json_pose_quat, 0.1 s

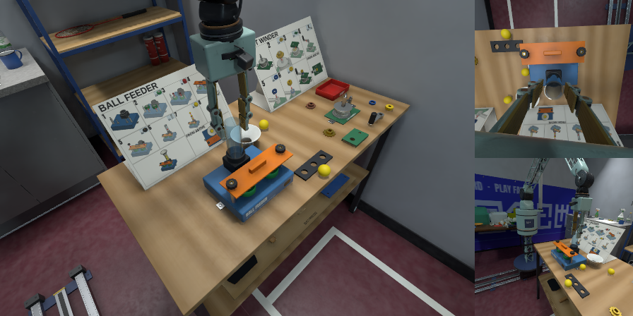R 856 162 216, 0 0 -100, -98 19 0, 60. Base. Camera 525 -275 626, 44 57 -70, 74 -67 -8
{"arm": {"position": [0.856, 0.162, 0.216], "rotation": [0.001, -0.638, 0.770, 0.001], "gripper": 0.060}, "base": [0.000, 0.000, 0.000]}

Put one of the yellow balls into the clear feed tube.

{"arm": {"position": [0.857, 0.162, 0.259]}}
